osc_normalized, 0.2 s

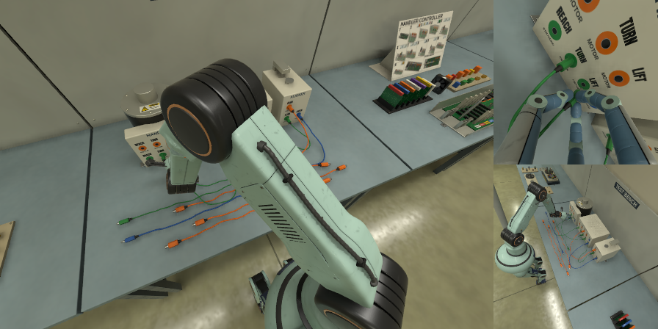R 568 267 61, 83 6 -56, 34 -84 42, 9, tips 0 -13 147, 7 4 145, -14 9 147. Base. Head -22 55. Camera 39 183 670, 53 -21 -82, -38 -93 0

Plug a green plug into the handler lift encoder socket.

[0.016, 0.007, -0.001, -0.008, 0.018, 0.014, 1.00, 0.000, 0.000, 0.000, 0.000, 0.000, 0.000, 0.000, 0.000, 0.000, 0.000, 0.000, 0.000, 0.000, 0.000]
